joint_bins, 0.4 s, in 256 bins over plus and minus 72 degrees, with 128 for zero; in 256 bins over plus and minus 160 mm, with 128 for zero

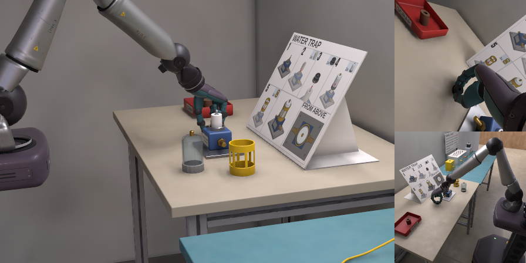R joints -5 32 8 100 11 12 -21, 600 141 26, 0 0 -100, 93 36 0, 20, tips 15 28 124, 24 61 125, 6 65 125, -10 41 60, -21 40 54. Torso joints 598. Base. Camera 137 -1566 494, 23 94 -26, 97 -25 -3

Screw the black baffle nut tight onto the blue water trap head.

135 124 135 125 128 137 121 13 128 128 128 128 128 128 128 128 128 128 129 127 127 130 126 128 128 128 128
